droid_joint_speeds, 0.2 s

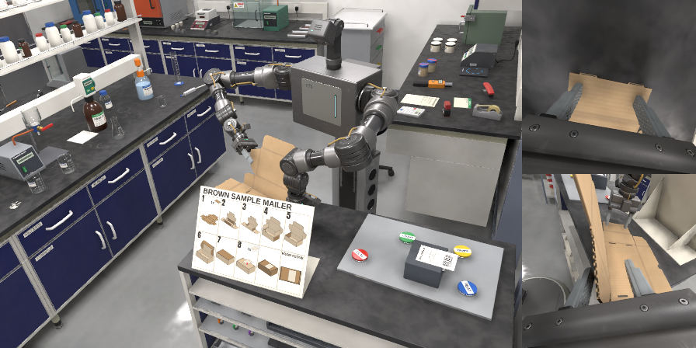R joints 79 68 -113 132 -8 5 31, 390 -162 1018, 18 89 -43, 90 2 43, 49. L joints 91 24 -112 105 -69 -5 80, 483 177 905, 0 0 -100, 100 2 0, 80. Torso joints 798. Base. Camera 1415 1117 1995, -53 -65 -54, -73 68 -9

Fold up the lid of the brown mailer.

[0.18, -0.11, 0.07, -0.16, -0.29, 0.26, 0.56, 0.42, 0.00, 0.00, 0.00, 0.00, 0.00, 0.00, 0.00, 0.27, 0.000, 0.000, 0.000, 0.00]
